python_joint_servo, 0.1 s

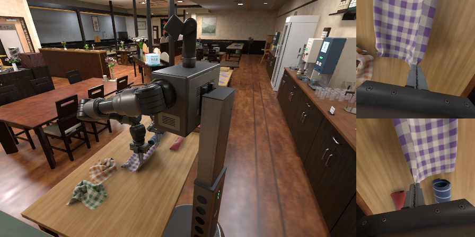R joints 78 9 -122 113 -63 -24 92, 345 -101 110, 0 0 -100, 98 19 0, 2. L joints 75 11 -124 122 -65 -31 119, 301 126 109, 0 0 -100, -98 -19 0, 2. Torso joints 911. Base. Camera -363 745 841, 48 -76 -45, -84 -54 0
right.servo_j([1.355, 0.150, -2.137, 1.980, -1.092, -0.427, 1.597])
right.gripper.move(0.002)
left.servo_j([1.309, 0.190, -2.160, 2.124, -1.136, -0.544, 2.082])
left.gripper.move(0.002)
torso.move(0.911)
base.move(0.000, 0.000, 0.000)

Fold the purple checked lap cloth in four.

right.servo_j([1.368, 0.151, -2.126, 1.914, -1.075, -0.380, 1.534])
right.gripper.move(0.000)
left.servo_j([1.327, 0.227, -2.146, 2.078, -1.110, -0.504, 1.995])
left.gripper.move(0.000)
